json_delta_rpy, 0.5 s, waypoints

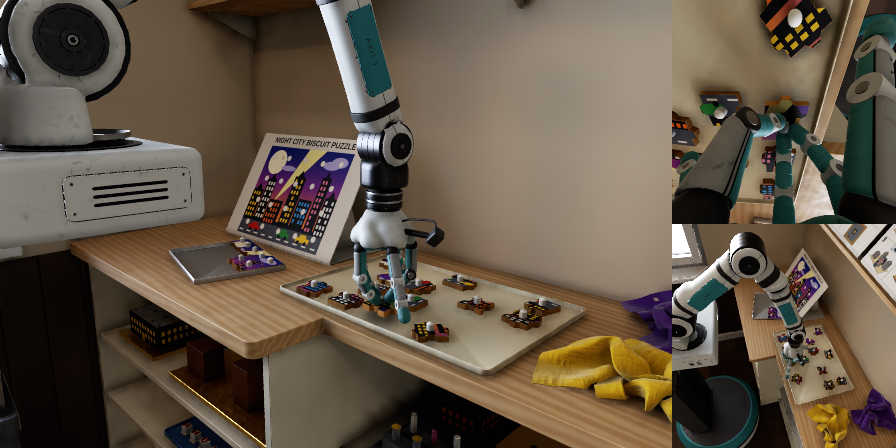R 511 -20 44, 0 0 -100, -73 68 0, 7, tips 0 -11 145, 104 -33 137, 7 10 146, -7 10 146, -106 -35 135. Base. Camera -81 -649 371, 60 77 -23, 79 -62 0

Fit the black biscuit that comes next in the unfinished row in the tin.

{"arm": {"position": {"x": -6.0, "y": 86.7, "z": 30.4}, "rotation": {"roll": -0.2, "pitch": 0.0, "yaw": 13.7}, "grip": 0.00, "thumb": {"thumb_x": 0.0, "thumb_y": 8.7, "thumb_z": -5.5}, "index": {"index_x": -3.6, "index_y": 0.4, "index_z": 2.3}, "middle": {"middle_x": -5.5, "middle_y": -7.2, "middle_z": -4.9}, "ring": {"ring_x": 5.4, "ring_y": -6.3, "ring_z": -4.7}, "little": {"little_x": 7.2, "little_y": 2.0, "little_z": 5.6}}, "base": {"forward": 0.1, "left": -0.7, "turn_left": 0.0}}
